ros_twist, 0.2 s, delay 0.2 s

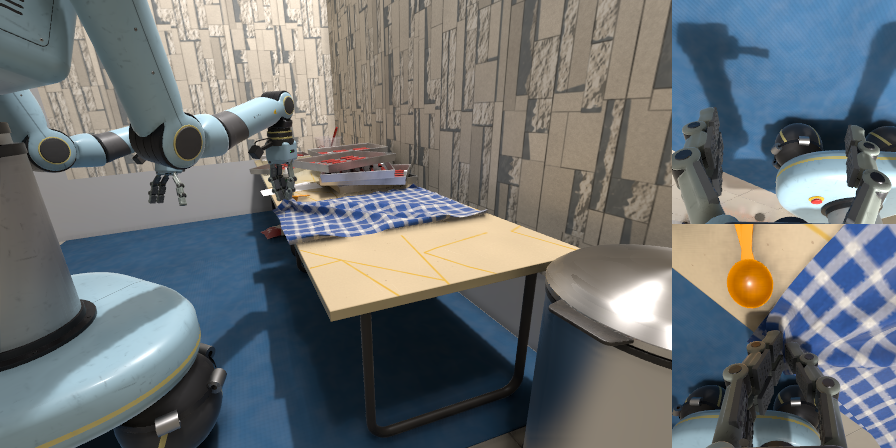R 540 -152 370, 0 3 -100, 0 -100 -3, 2. L 465 242 342, -24 0 -97, 0 -100 0, 104. Camera -158 -704 582, 82 47 -32, 48 -88 -7

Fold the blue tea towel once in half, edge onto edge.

right_twist: {linear: {x: -0.016, y: -0.013, z: -0.044}, angular: {x: 0.03, y: 0.01, z: 0.00}}
right_gripper: {position: 0.001}
left_twist: {linear: {x: 0.000, y: 0.000, z: 0.000}, angular: {x: 0.00, y: 0.00, z: 0.00}}
left_gripper: {position: 0.104}
